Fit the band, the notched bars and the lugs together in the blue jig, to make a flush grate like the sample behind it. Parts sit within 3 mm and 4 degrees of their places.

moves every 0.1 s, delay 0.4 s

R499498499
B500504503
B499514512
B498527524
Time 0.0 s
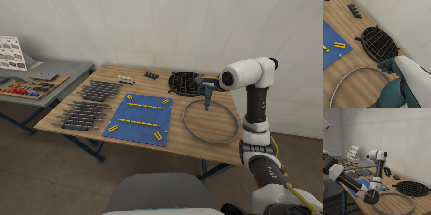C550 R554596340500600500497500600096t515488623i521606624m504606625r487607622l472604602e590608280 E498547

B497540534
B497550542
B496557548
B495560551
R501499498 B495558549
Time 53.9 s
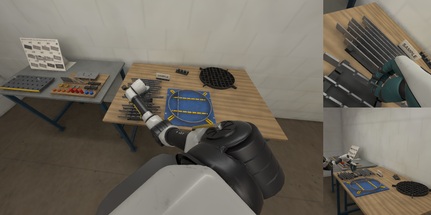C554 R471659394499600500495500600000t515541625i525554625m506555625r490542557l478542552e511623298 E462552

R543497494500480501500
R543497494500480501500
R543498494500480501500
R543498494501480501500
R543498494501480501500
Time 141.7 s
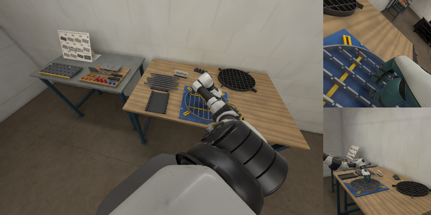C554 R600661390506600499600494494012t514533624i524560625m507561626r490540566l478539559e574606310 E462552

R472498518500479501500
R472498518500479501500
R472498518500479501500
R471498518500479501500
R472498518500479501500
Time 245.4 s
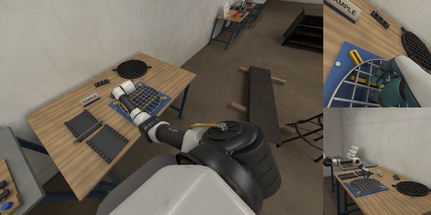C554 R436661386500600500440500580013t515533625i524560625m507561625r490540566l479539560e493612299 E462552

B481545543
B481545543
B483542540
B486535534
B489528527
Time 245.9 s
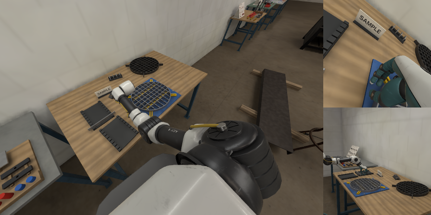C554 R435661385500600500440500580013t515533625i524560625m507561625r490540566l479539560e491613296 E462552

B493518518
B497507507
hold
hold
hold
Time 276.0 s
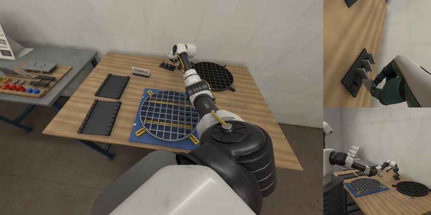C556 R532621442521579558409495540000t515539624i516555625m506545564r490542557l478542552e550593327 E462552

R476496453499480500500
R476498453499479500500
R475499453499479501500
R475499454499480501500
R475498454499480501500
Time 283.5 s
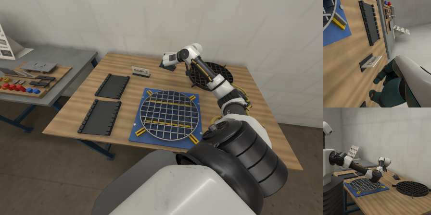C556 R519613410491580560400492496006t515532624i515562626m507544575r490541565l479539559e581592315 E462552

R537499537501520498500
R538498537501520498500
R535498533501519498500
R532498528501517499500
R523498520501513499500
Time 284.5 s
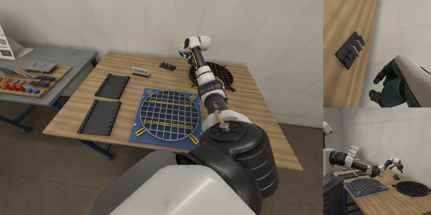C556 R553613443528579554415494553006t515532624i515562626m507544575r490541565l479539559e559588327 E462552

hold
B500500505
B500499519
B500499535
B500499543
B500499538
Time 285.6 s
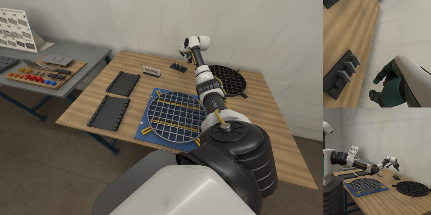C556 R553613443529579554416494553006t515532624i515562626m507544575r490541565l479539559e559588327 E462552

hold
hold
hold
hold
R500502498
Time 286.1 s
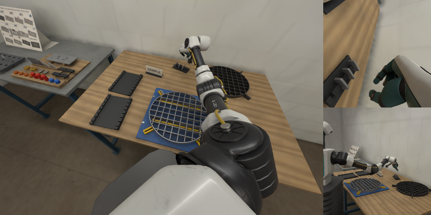C556 R553613444529579554416494553006t515532624i515562626m507544575r490541565l479539559e559588328 E462552

R500507498
R500515498
R501520498
R501526497
R501527497
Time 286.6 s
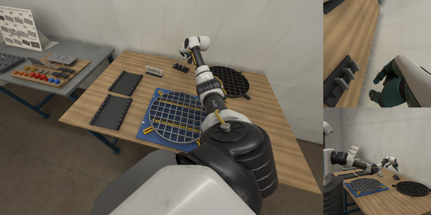C556 R553614444529579554416494553006t515532624i515562626m507544575r490541565l479539559e559589327 E462552

R500527497
R500524498
R500518498
R499511498
R499504497
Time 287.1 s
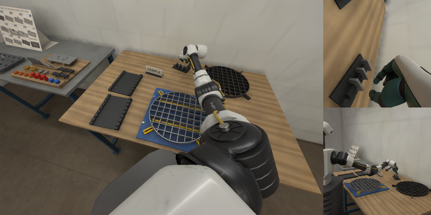C556 R554627444529579554416494553006t515532624i515562626m507544575r490541565l479539559e557592326 E462552

hold
hold
hold
Rt501504500i501494500
hold
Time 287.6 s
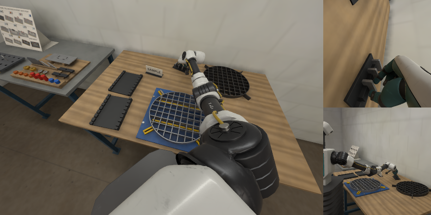C556 R554634444529579555416494553006t515532624i515562626m507544575r490541565l479539559e556593326 E462552

Rt500504500i501493500
Rt500504500i501494499
Rt500504500i501494499
Rt500502499i500496499
Rt501506498i501493498m500500498r500500499l500501499
Rt501508497i502490496m500500497r500500497l501500497
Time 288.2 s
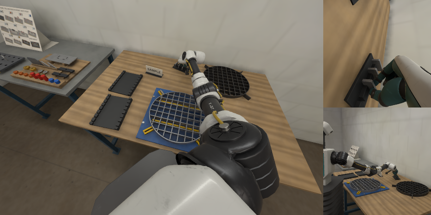C556 R554634444529579554416494553000t515536624i516555626m507544575r490541565l479539559e556593326 E462552

Rm500500497l501500497
Rt500509497m500500497r500500497l501500497
Ri501490497m500500497r500500497l501500497
Rm500500497
Rt501508498m500500497r500501497l500500498
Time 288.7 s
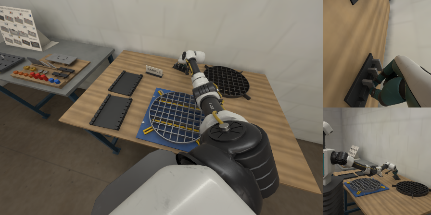C556 R554634444529579555416494553000t515537624i517553626m507544572r490541563l479539557e556593326 E462552

hold
Rm500500497r500501497l500501498
hold
R500497496t501509497m500500497r500501498
Rl500501499
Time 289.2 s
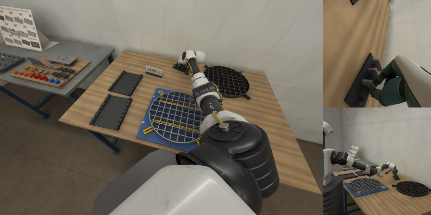C556 R554634444529579555416494553000t515537624i516553626m507544567r490541559l479539553e556593326 E462552

hold
Rm500501499r499501499l500501499
hold
R500496498
R500492498
R500485497
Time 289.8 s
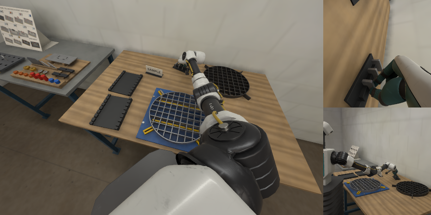C556 R554634443529579554416494553000t515537624i516553626m507545563r490543556l478541551e556593326 E462552

R500476497
R501468495500501500500
R503463488500504500500
R505463478500506500500
R508468468501509501500
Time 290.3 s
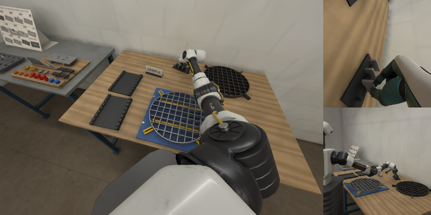C556 R554629443529579555416494553000t515537624i516553626m507545563r489543556l478541551e558593325 E462552

R510473463501510501500
R507483468501509501500
R504491478500506501500
R501497488
hold
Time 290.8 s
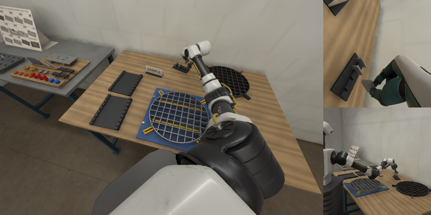C556 R558613431536578551423493564000t515537624i516553626m507545563r489543556l478541551e576594317 E462552

hold
hold
hold
hold
hold
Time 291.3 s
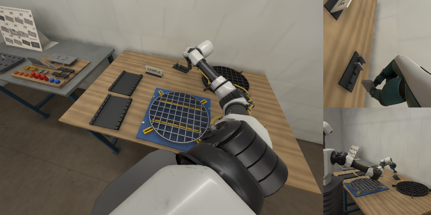C556 R558612427537579550426493567000t515537624i516553626m507545563r489543556l478541551e584591313 E462552

R500498499
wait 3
B499502499
B496509494
B491520487
B486530481
B482538476
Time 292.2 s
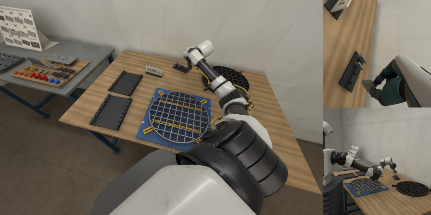C556 R558612427537579550426493567000t515537624i516553626m507545563r489543556l478541551e584591313 E462552

B479545471
B477551468
B476553466
B476554465
B476553466
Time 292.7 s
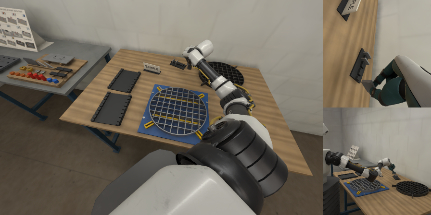C556 R558612426537579550426493566000t515537624i516553626m507545563r489543556l478541551e584590309 E462552

B478550468
B480546471
B483537476
B486529481
R500501502500501500500 B491519488
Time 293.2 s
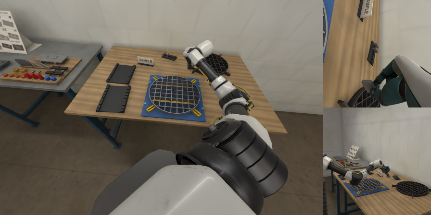C556 R558612427537579550426492566000t515537624i516553626m507545563r489543556l478541551e583591310 E462552

B496509495
hold
hold
hold
hold
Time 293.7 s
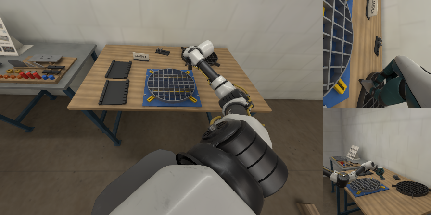C556 R559612428537578550426492567000t515537624i516553626m507545563r489543556l478541551e584591315 E462552

hold
hold
hold
hold
R500502499
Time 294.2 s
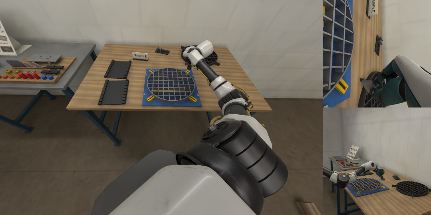C556 R558612427537578550426492567000t515537624i516553626m507545563r489543556l478541551e583591313 E462552

R500506499
R501513500499500500500
R501518501499499501500
R501520501
R502520501499499501500
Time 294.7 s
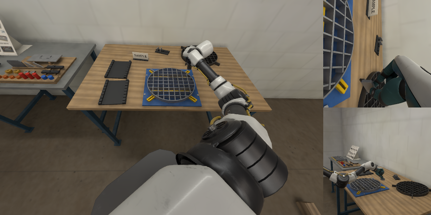C556 R558613427537578550426492567000t515537624i516553626m507545563r489543556l478541551e583592313 E462552

R501516500
R500510500
R500503499
R500500498
hold
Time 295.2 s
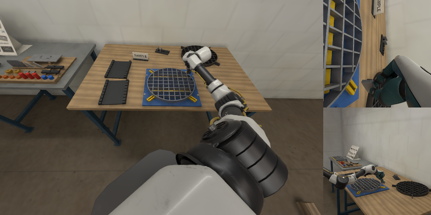C556 R559623428535580548426493566000t515537624i516553626m507545563r489543556l478541551e580596313 E462552

hold
hold
R499499498
R499500498501500501500
R499501498501501501500
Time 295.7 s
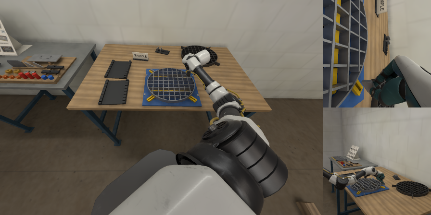C556 R559625428535580548425493566000t515537624i516553626m507545563r489543556l478541551e579597313 E462552

R500501498
R499503498501501500500
R499504498
R499505497
R499504497
R498503497
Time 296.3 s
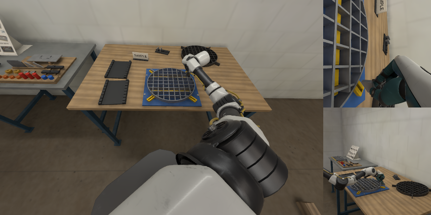C556 R559627428535580549426491567000t515537624i516553626m507545563r489543556l478541551e579598312 E462552

R498502497
R499503498
R500504498
R500504498
R500504498
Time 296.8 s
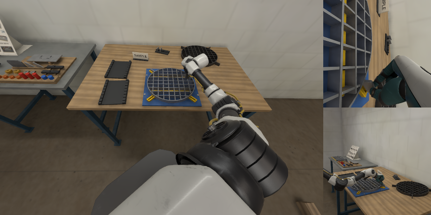C556 R558630428535580549426491567000t515537624i516553626m507545563r489543556l478541551e579599311 E462552

R500503499
R499502499
hold
hold
R500498498
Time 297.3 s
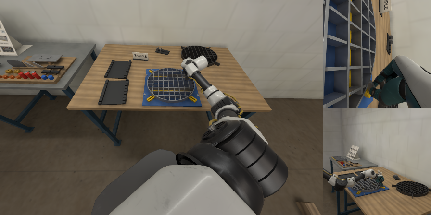C556 R558633428535580549426491567000t515537624i516553626m507545563r489543556l478541551e578601311 E462552

hold
hold
Rt501505499i501495499
Rt500499500i500499500
Rt500498500i500502500
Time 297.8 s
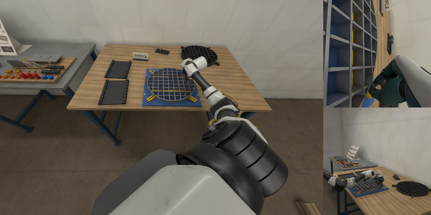C556 R558634428535579549426491567000t515537624i516553626m507545563r489543556l478541551e577601311 E462552

Rt500496500i499506500
Rt500494499i498513500m500499503r500499502l500499501
Rt500494500i498515500m500499507r501497503l501498505
Rt500499500i499508499m500498505r500498506
Ri500499499m500498504r500499504
Rm500499504l500500502
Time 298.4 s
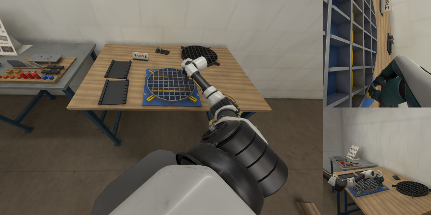C556 R558633428535580549426491567002t515533624i516555626m507545563r489543556l478541551e577601311 E462552

Rm500500502r500500502l500500502
Rm499500502
Ri500499500m499501502r500500502l500500502
Rr500500502
R500497498r500500502l501500502
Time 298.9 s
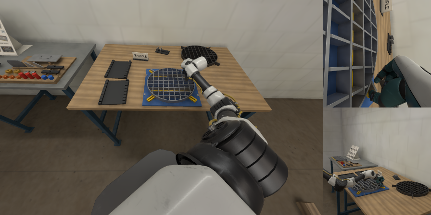C556 R558633428535580549426491567006t515531624i515563626m507542571r490540562l478539556e577601311 E462552

R500492498m500501501r500500502
R500486499
R503477501
R507470505500499500500
R517465512500498499500
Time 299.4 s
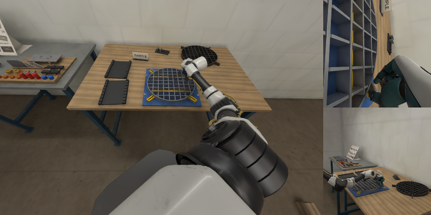C556 R558633428535580549426491567007t515531624i515562626m506543574r490540565l479539559e578601311 E462552

R525465518500498498500
R532469523499498498500
R532474524499498498500
R525483519
R515491511500499498500
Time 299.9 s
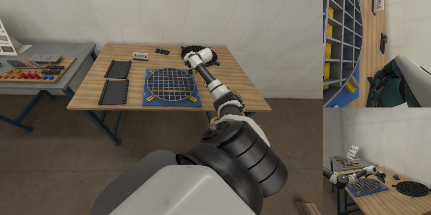C556 R565619433535579550425492566007t515531624i515562626m506544574r490540566l479539560e579593316 E462552

R507496503
hold
R500498498501500500500
R500498498
hold
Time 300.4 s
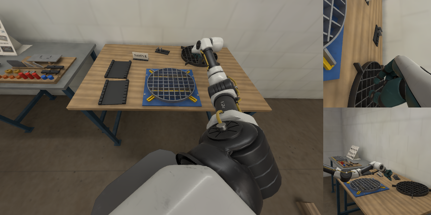C556 R575613441536579550423495564007t515531624i515562626m506544574r490540566l479539560e570586324 E462552

hold
B501497503
B505489510
B510478521
B515466531
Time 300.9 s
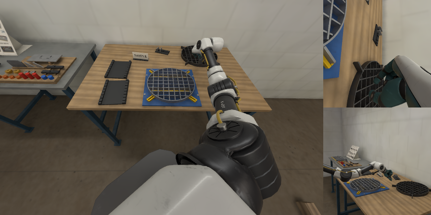C556 R576613441536579550423494564007t515531624i515562626m506544574r490540566l479539560e570586324 E462552

B520457540
B523450547
B526444553
B527443554
B528443554
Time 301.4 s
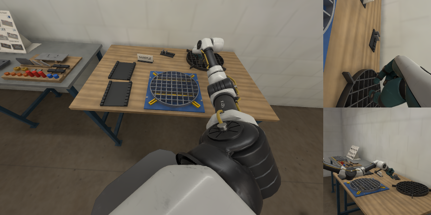C556 R576613442536579550423494564007t515531624i515562626m506544574r490540566l479539560e570586326 E462552

B526447551
B523452546
B519459539
B514468530
B509479520
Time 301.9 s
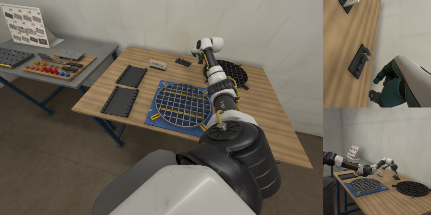C556 R575613441536579550423494564007t515531624i515562626m506544574r490540566l479539560e570586324 E462552

B504491509
hold
hold
R500498496
R501501499
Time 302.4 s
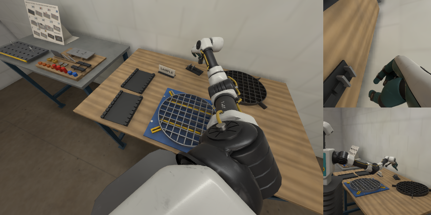C556 R575613440536579550423495564007t515531624i515562626m506544574r490540566l479539560e571586322 E462552

hold
hold
R499497498
hold
hold
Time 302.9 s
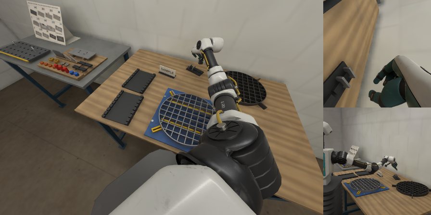C556 R576613441536579550423494564007t515531624i515562626m506544574r490540566l479539560e571586324 E462552

hold
R500502498
R499507498
R499515498
R499521499
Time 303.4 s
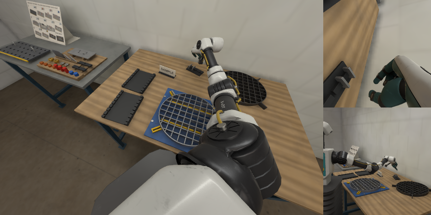C556 R576613441536579550423494564007t515531624i515562626m506544574r490540566l479539560e571586324 E462552

R499526499
R499527499
R499527498
R499523498
R499517497
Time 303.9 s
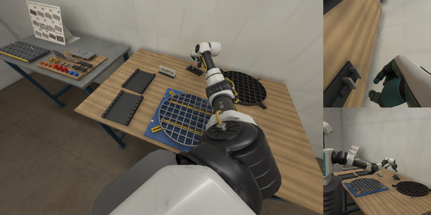C556 R575623442536579550423494564007t515531624i515562626m506544574r490540566l479539560e568588324 E462552

R499511497
R500505497
hold
hold
hold
